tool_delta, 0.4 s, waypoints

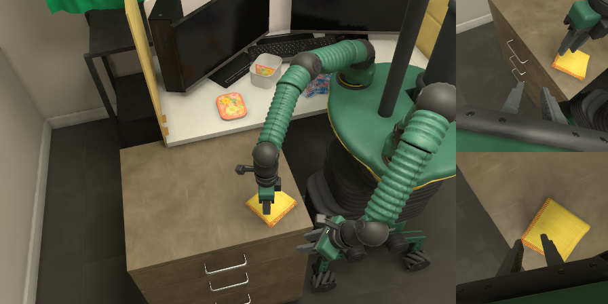R 37 1129 719, 0 100 0, 4 0 100, 36. L 136 1045 535, -48 82 32, 56 0 83, 34. Base. Camera 1176, -6 76 65, 100 8 0

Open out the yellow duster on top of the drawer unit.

R492508558500500501500 L500500500
